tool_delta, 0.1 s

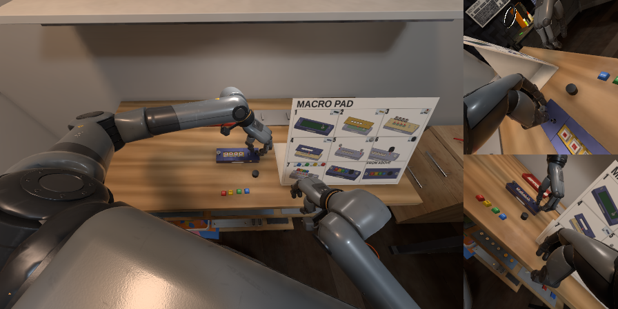R 213 542 188, 1 100 -5, -16 5 99, 31, tips 17 23 123, 26 71 125, 6 71 125, -13 40 67. L 95 551 389, -1 100 0, -96 -1 28, 14, tips 16 -31 124, 25 -60 124, 6 -63 125, -14 -43 56. Head 22 56. Camera 596, 0 83 56, 100 0 0

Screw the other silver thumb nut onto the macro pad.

R500500500500500500499t500501500i500500500m500500500r500499499 L501499500501500455499t500500500i500500500m500499500r500500500
